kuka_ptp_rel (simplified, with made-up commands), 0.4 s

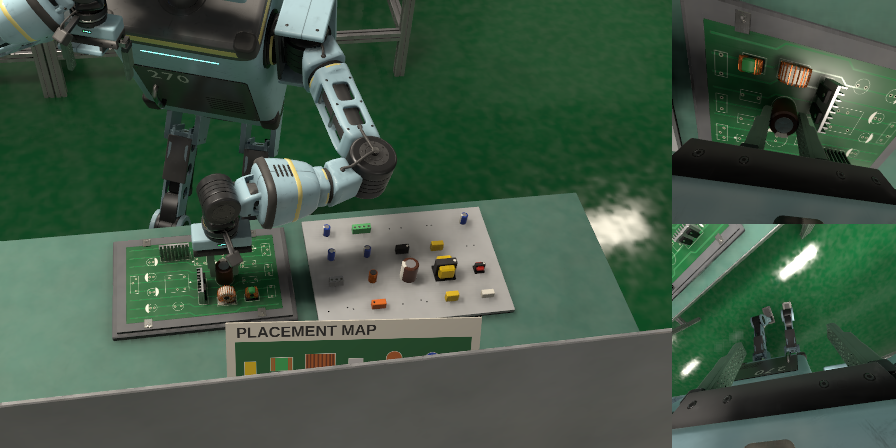R joints 129 27 -50 129 -51 115 -65, 269 -129 1149, 0 0 -100, 0 -100 0, 110. L joints 105 38 -76 100 -99 98 80, 520 187 904, 0 0 -100, 34 -94 0, 34. Torso joints 399. Base. Camera 1500 529 2267, -64 -8 -76, -19 98 6

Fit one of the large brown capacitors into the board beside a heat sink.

L: PTP_REL {A1 0.23, A2 -0.01, A3 0.12, A4 0.03, A5 0.20, A6 0.22, A7 -0.44}
L: GRIP(45.5)
